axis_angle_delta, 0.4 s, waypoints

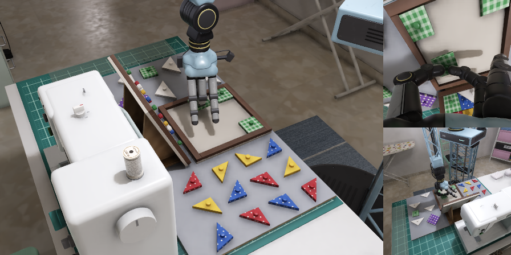R 518 217 78, -4 6 -100, -65 76 7, 6, tips 0 -17 158, 30 111 168, 0 12 160, -30 111 168. Camera 7 1019 863, 41 -60 -69, -84 -55 -2

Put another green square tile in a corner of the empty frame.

position: -6.7 8.1 0.1; rotation: -0.26 0.66 -0.70 0.7; gripper: 0.0; thumb: 0.0 0.2 -0.1; index: 0.0 0.5 -0.4; middle: 0.0 -0.4 -0.2; ring: 0.0 0.5 -0.4
